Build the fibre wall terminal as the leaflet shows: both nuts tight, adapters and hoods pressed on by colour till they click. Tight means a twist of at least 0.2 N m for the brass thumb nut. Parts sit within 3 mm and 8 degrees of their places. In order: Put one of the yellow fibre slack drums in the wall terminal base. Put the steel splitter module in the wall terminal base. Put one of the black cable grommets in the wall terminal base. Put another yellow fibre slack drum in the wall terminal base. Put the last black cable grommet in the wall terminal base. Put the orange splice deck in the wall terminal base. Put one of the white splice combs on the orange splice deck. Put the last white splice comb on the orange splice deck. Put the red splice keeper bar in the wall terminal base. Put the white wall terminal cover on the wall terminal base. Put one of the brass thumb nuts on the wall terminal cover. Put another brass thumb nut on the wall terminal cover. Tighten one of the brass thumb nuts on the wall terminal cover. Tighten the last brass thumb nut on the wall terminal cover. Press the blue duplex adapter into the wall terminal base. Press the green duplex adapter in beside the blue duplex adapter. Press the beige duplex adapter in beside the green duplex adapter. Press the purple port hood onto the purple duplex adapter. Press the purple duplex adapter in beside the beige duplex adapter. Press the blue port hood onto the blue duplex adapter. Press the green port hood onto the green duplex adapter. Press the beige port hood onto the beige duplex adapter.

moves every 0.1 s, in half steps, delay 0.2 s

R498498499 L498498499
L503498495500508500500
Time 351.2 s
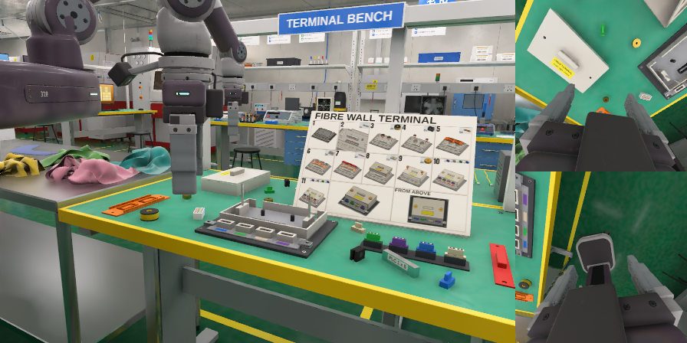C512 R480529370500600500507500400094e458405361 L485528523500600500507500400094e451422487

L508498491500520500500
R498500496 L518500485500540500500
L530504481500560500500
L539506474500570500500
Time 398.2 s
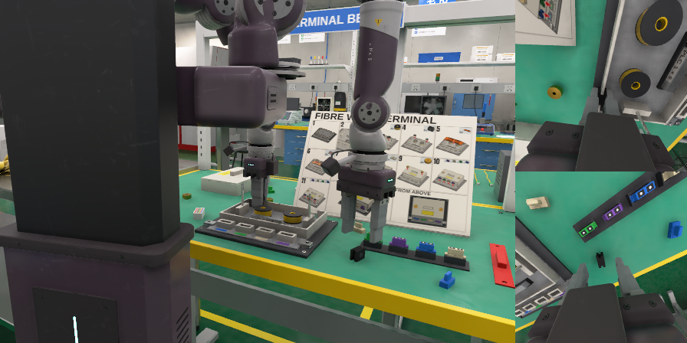C512 R554564412500600499564500423051e546438412 L506571480500600500452500412016e480451465

R493542500500496500500e528542503
R495532501e527532505 Le502500501
R496518500e518520501 L497500501
R496504500501500498500
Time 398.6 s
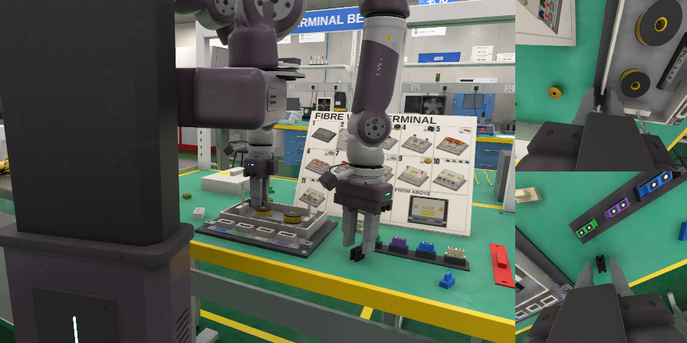C512 R553572412499600499566500425033e552446412 L506571480500600500452500412027e480451465

hold
R498498499
R498498499500500500467
hold
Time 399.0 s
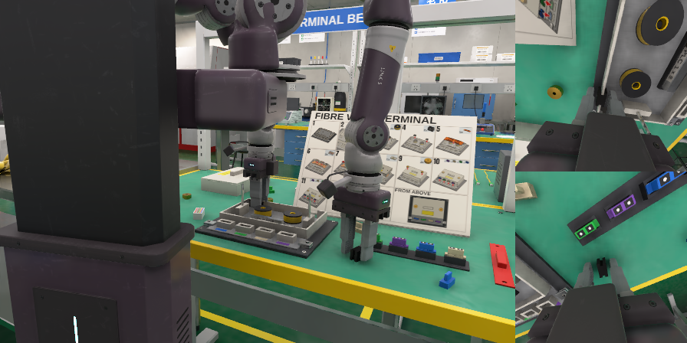C512 R552574412500600499566500425033e552447412 L506571480500600500452500412027e480451466

hold
R498498499 L498498499
hold
hold
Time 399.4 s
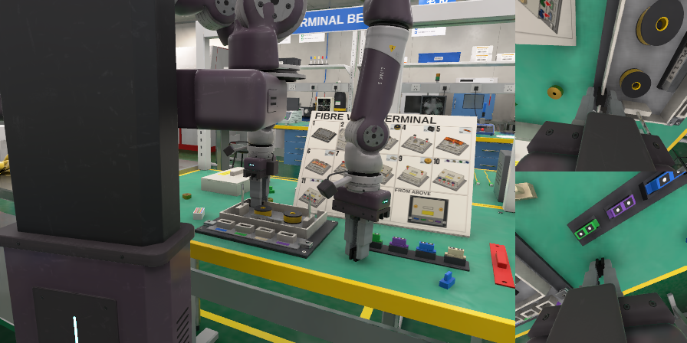C512 R552574412500600499566500425014e552447412 L506571480500600500452500412027e480451466

hold
hold
R497498501
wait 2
R498474499e503476499 L496480500500500500529e498500499
R497450505500506500500 L491456499500498500500
R489436542500532500500 L482422499500494500500
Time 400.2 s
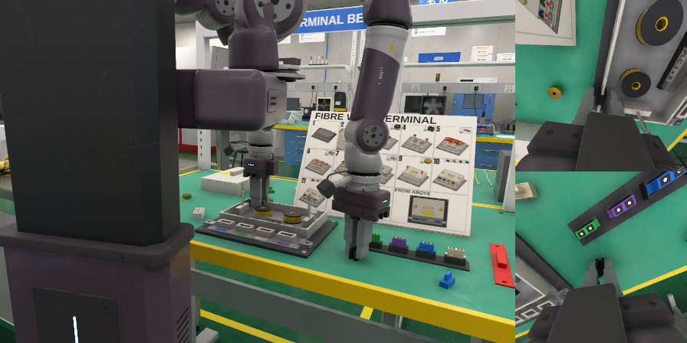C512 R552573412500600499566500425014e552444413 L506571480499600500452499412027e479450465

R478432584500562500500 L469400500500486500500
R471434606502580501500 L437412511500466500500
R471444611503586502500 L405448518499448502500
R471450618503588502500 L388486517499436502500
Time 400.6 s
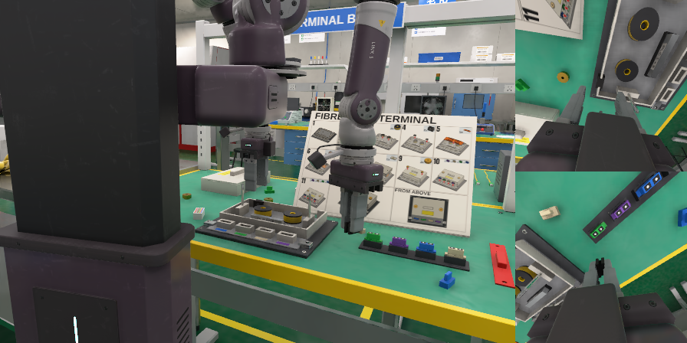C512 R549559424501600498539498408014e545431427 L501553481501600500460501408056e472432465

R469464619505586503500 L381514515499430502500
R472506614505578503500e471510576 L380526514499430502500
R477544601503564502500e480550572 L380530514501430503500e453514551
R485556572503538502500e486560547 L380530514501430503500e450518561
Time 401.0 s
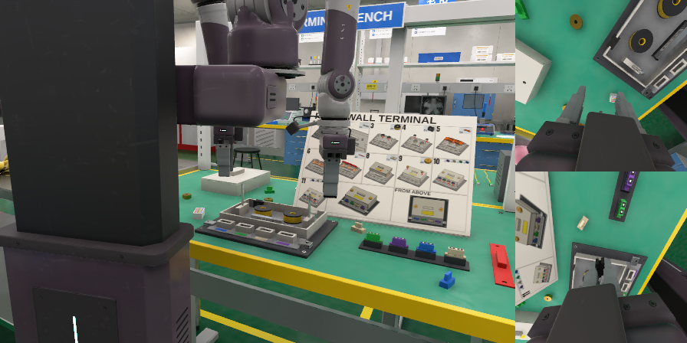C512 R543551449500600499475499403014e537426446 L477552485501600500508500400056e460428472

R490548543504516500500e488552523 L377530515499428502500e438522568
R494530518e525530559 L377528515500428500500e421526567
R495514504e528512554 L381526515500432500500e452514534
R496510500e500512504 L383526516501438503500e404526552
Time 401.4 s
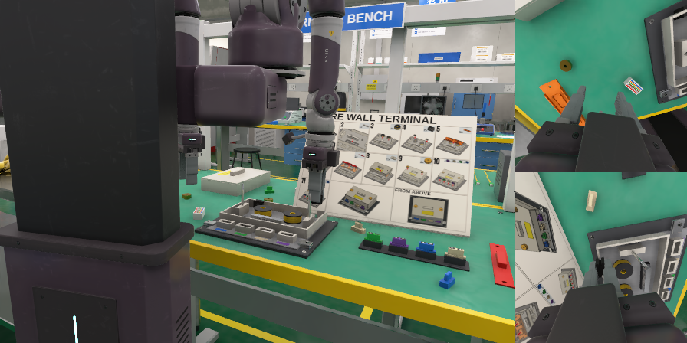C512 R540562462499600499453499412014e536435454 L454558488500600499552500415056e451431483

Re523506539 L391526519500448500500
Re527498544 L412524510500466500500
Re533496557 L440520506
Re533498557 L471516501
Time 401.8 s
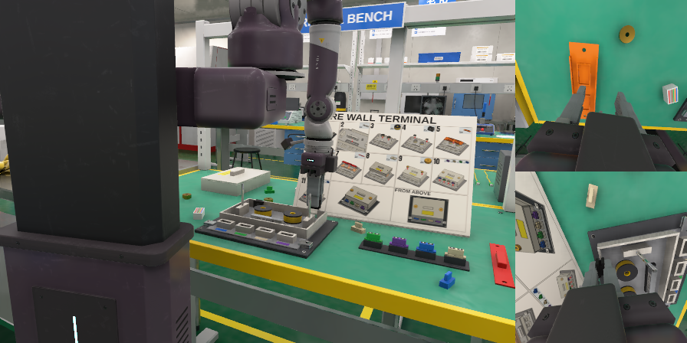C512 R539564462499600501453500412014e535437454 L427564492501600499586499450056e425438495

Re533496554 L491510499
Re533496554
Re533496554
Re533496554
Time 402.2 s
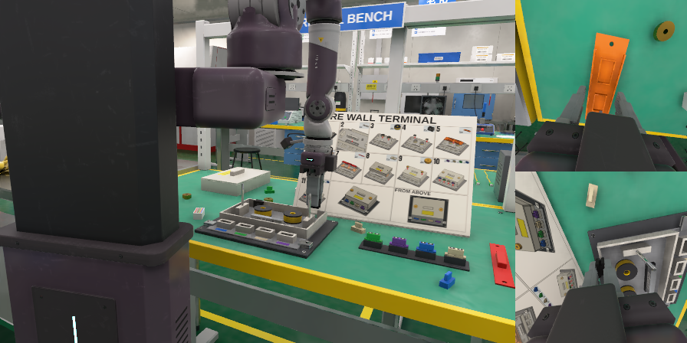C512 R539564462499600500453500412014e535438454 L421567493500600499588499452056e421440497

Re533496554 L498500499
Re533496554
Re533496554
Re533496554
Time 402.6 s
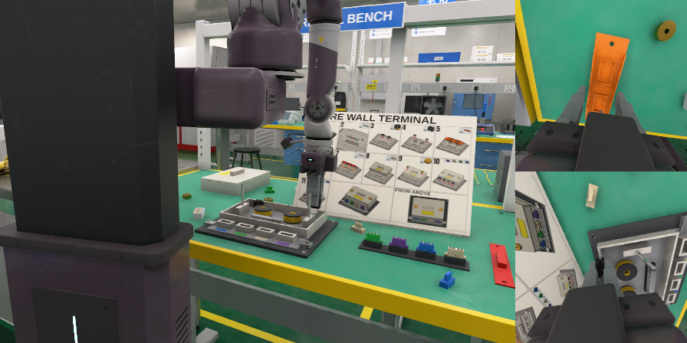C512 R539564462499600500453500412014e535438454 L421568493500600499588500452056e421441497

Re533496554
R499498497500500500500
hold
R498500499
R496502500
R494506499
R497508498
R500508496
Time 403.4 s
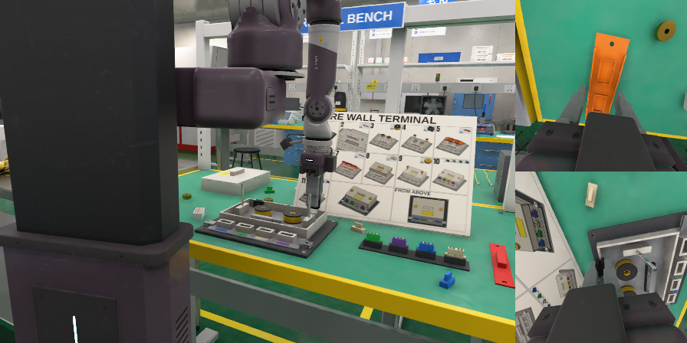C512 R538565462499600500453500412014e535438455 L421568493500600499588500452056e421441497

R500504500
R496500502
R495498501
R494498499
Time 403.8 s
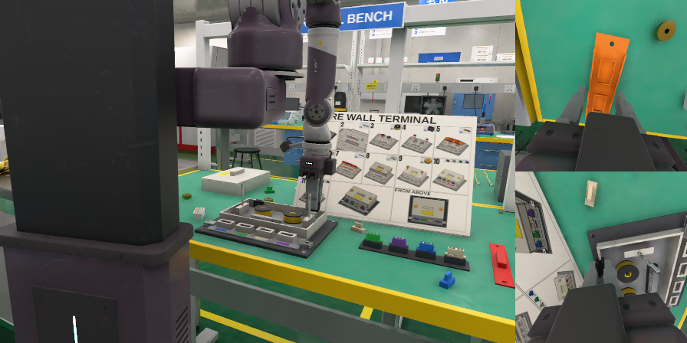C512 R539566462499600500453500412014e535440454 L421568493500600499588500452056e421441497

R495498497
R496500495
R497502498
R497506501
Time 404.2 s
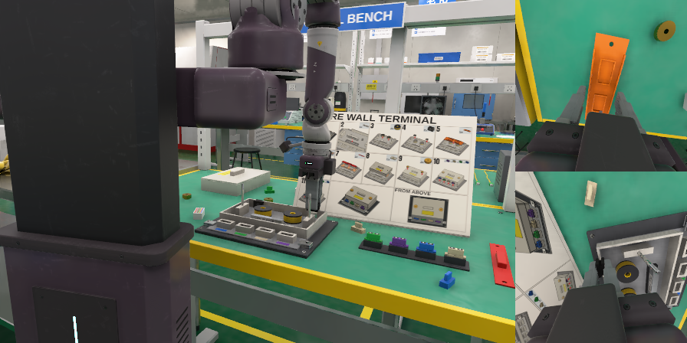C512 R539566462499600500453500412014e534440454 L421568493500600499588500452056e421441497

R497510501
R496512500
R496510500
R496508500
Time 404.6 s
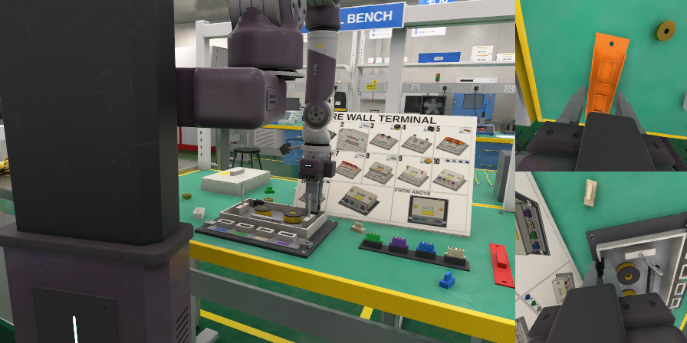C512 R539568462499600500453500412014e535441455 L421568493500600499588500452056e421441497

R497508498
R495508497
R497508498
R497510498
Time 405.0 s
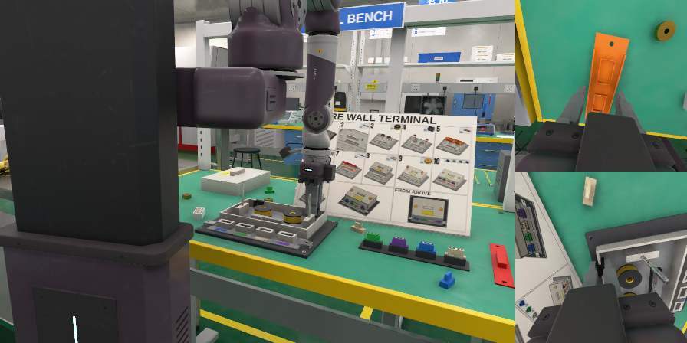C512 R539570462499600500453500412014e534444454 L421568493500600499588500452056e421441497

hold
hold
hold
R500500500500500500500
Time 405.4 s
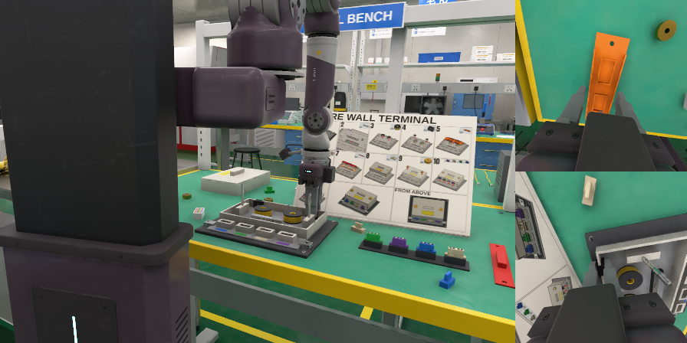C512 R539571462499600500453500412014e534444455 L421568493500600499588500452056e421441497

hold
hold
hold
R499498497
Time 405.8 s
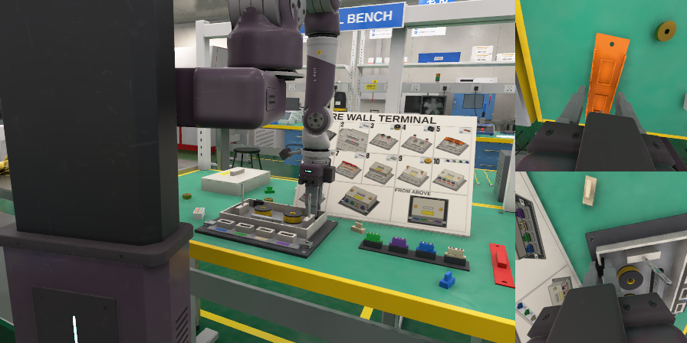C512 R539571462499600500453500412014e535444455 L421568493500600499588500452056e421441497

hold
hold
hold
hold
R500498500500500500514 L499498497500498500518
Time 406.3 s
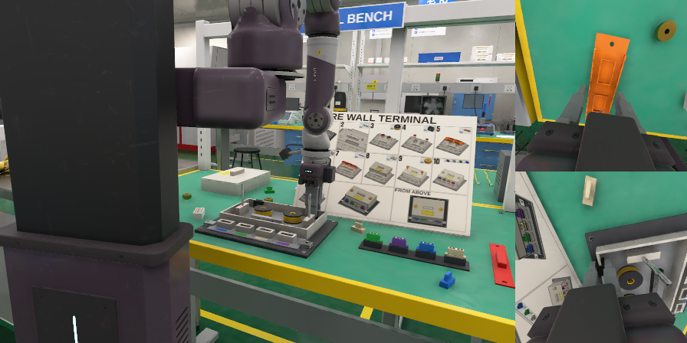C512 R539571462499600500453500412014e534444454 L421568493500600499588500452056e421441497

R500500500500500500513
hold
R499498497
L500508496
L501526491
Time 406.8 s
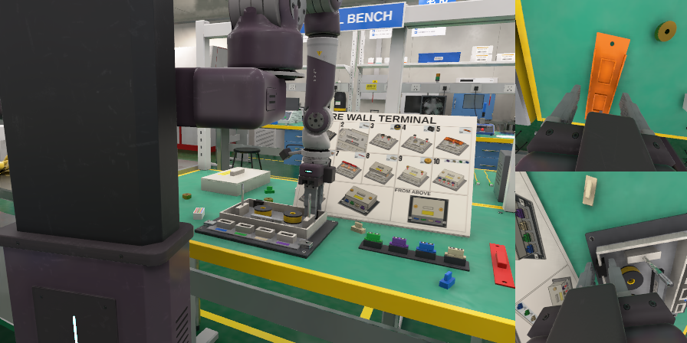C512 R539571462499600500453500412028e535444455 L421567493500600499588500453074e421440497

L503534490
L503530495
L501518498
hold
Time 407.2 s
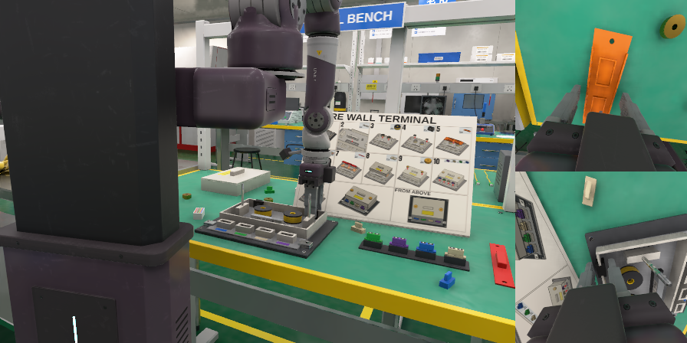C512 R539571462499600500453500412027e535444455 L422573491500600499588499453074e422447498

L499500497
hold
hold
L498498499500500500460
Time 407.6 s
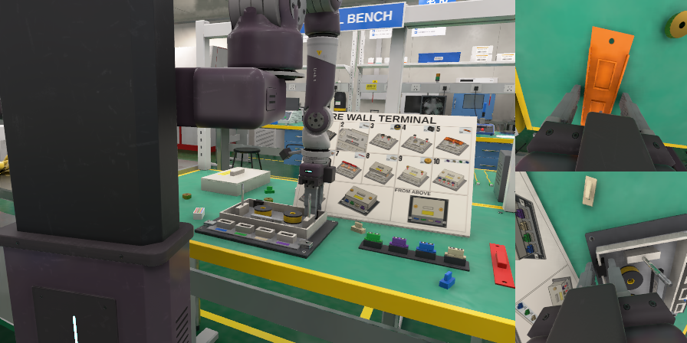C512 R539571462499600500453500412027e535444455 L422575491500600499588500453074e422448498

L498498499500500500460
L500498500500500500460
L500500500500500500490
L499500497502500501490
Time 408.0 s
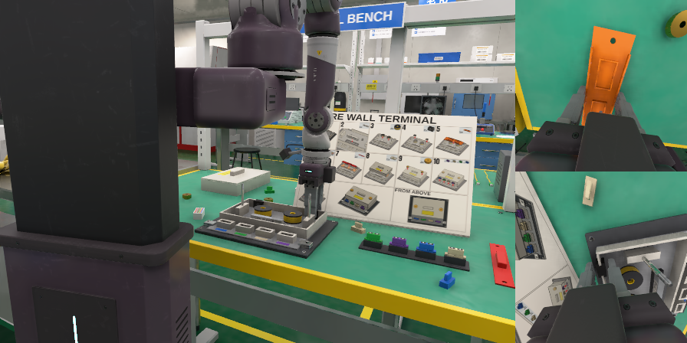C512 R539571462499600500453500412027e535444455 L422575491500600499588499453055e422448498

L499500497502500501490
hold
hold
hold
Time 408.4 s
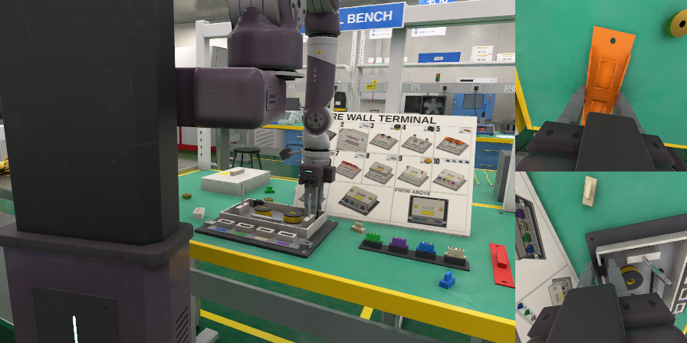C512 R539571462499600500453500412027e535444455 L422575491500600499588500453055e423448498

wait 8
Re499502495
Re496502491
R497488498499500502513e494492487 L498486499
R494472499 L498462499
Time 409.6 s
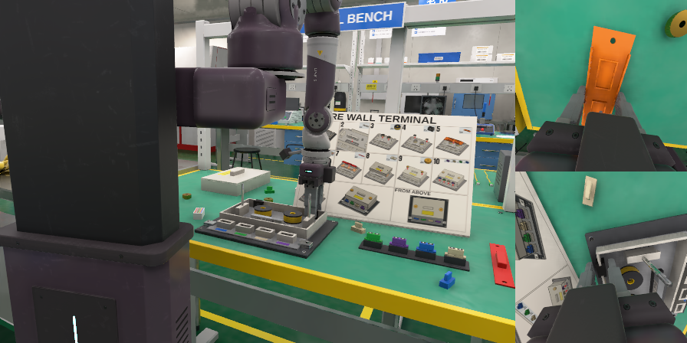C512 R539571462499600500453500412027e534444454 L422575491500600499588500453055e423448498

R481450512500488500500 L513432487
R461434537500466500500 L542410465
R444434559498448499500 L560406450498500499500
R431446577500436500500 L565416450
